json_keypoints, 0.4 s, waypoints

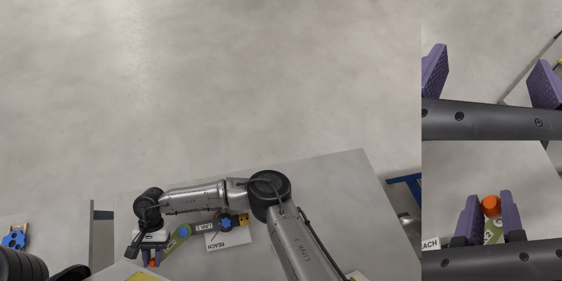R 43 138 237, -83 -31 -47, -35 94 0, 22. L 282 450 787, 76 -19 -62, -40 -89 -21, 94. Base. Head 20 69. Camera 212 19 898, 34 12 -93, 34 -94 0
{"right": {"points": [142.1, 175.3, 293.7, 50.4, 118.2, 237.3, 35.5, 158.0, 237.3]}, "left": {"points": [191.3, 473.1, 861.8, 259.7, 399.2, 775.2, 304.9, 501.1, 798.9]}, "base": [0.0, 0.0, 0.000], "head": [0.352, 1.200]}

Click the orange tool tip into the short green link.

{"right": {"points": [143.1, 176.6, 286.2, 49.8, 124.2, 229.6, 38.4, 154.8, 229.5]}, "left": {"points": [191.5, 473.3, 862.1, 259.9, 399.3, 775.5, 305.1, 501.3, 799.1]}, "base": [0.1, 0.0, 0.000]}
